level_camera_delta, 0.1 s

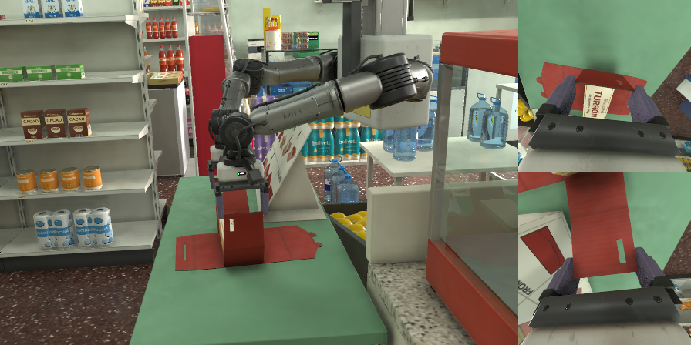R -101 439 1351, 0 100 5, -99 1 -14, 86. L -51 394 1011, 1 100 -7, -99 0 -15, 84. Base. Camera 1412, -1 29 96, 100 4 0

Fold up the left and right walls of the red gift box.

R504483474502500501495 L500500507500500500510
